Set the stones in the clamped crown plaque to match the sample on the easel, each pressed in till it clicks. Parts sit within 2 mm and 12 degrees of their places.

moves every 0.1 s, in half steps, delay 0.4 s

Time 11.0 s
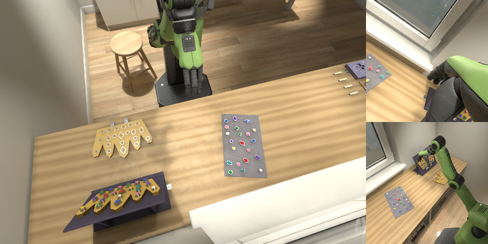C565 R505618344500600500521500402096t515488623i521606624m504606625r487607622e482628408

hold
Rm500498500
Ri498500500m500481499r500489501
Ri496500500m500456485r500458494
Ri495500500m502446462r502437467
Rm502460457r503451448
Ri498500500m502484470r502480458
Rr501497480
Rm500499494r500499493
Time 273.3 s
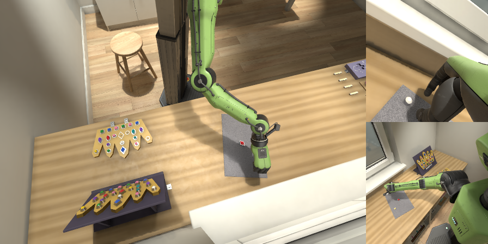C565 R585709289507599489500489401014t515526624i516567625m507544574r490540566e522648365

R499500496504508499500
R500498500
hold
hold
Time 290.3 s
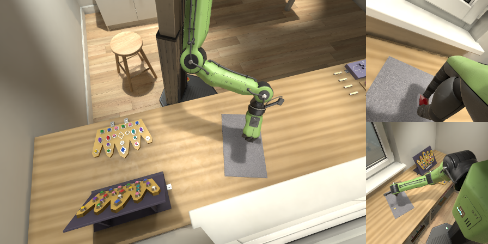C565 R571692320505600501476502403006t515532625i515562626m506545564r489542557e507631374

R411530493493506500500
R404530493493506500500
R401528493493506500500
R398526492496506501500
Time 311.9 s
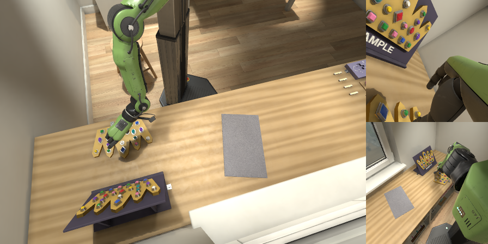C565 R422690312447584487459462417050t515502624i515592625m507543574r490540566e455593372

hold
hold
hold
hold
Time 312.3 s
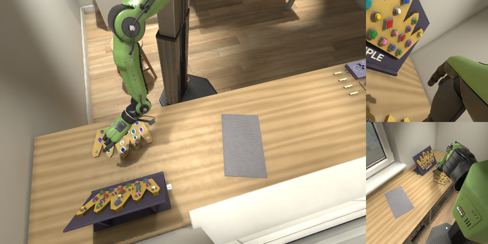C565 R422688311446583485460459418053t515500624i515593625m507543574r490540566e456593371

R500498500
hold
hold
hold
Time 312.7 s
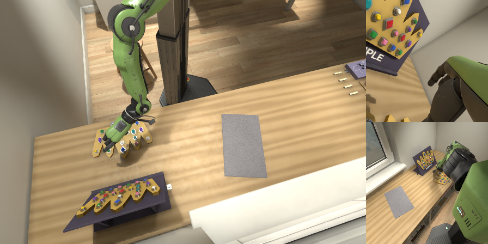C565 R422688311446583485460459418053t515500624i515593625m507543574r490540566e456593371

hold
hold
hold
hold
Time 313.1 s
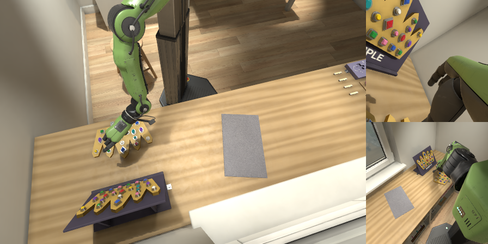C565 R422688311445583485460459418053t515500624i515593625m507543574r490540566e456593371

done
